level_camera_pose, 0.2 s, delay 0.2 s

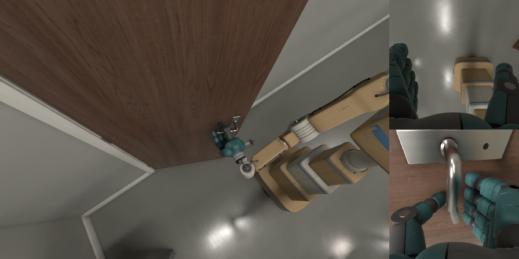R 111 918 369, -41 17 89, 3 98 -17, 34, tips 0 -30 180, 43 30 184, 14 30 184, -14 30 184, -43 30 184. L 454 940 -364, 0 100 0, -56 0 83, 156, tips 0 97 180, 43 -93 183, 14 -93 183, -14 -93 183, -43 -93 183. Camera 1934, -4 93 37, 100 4 0
R528730342459517589503598483034t500500500i500500500m500500500r500500500l500500500 L613735159500600500444500583156t500500500i500500500m500500500r500500500l500500500

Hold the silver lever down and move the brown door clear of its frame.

R529730341456514589502599485046t500492501i500503500m500504501r500504501l500503500
